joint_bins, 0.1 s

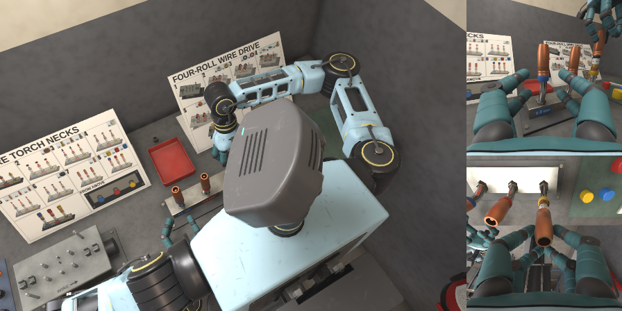R joints 84 31 -86 112 -79 95 -8, 337 -55 221, -26 0 -96, 0 -100 0, 21, tips 19 -19 130, 19 18 131, -19 5 130, -19 -6 130. L joints 29 55 -121 111 -101 -92 -140, 290 151 120, 90 -38 22, -39 -92 0, 42, tips 19 29 131, 19 -30 132, -19 -29 131, -19 29 131. Torso joints 782. Base. Camera -88 165 1079, 45 -23 -86, -49 -87 -2

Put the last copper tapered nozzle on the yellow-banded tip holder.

128 128 128 128 128 128 128 14 128 128 128 128 128 128 128 128 128 128 128 128 128 128 128 128 128 128 128 96 128 128 128 128 128 128 128 128 128 128 128 128 128 128 128 128
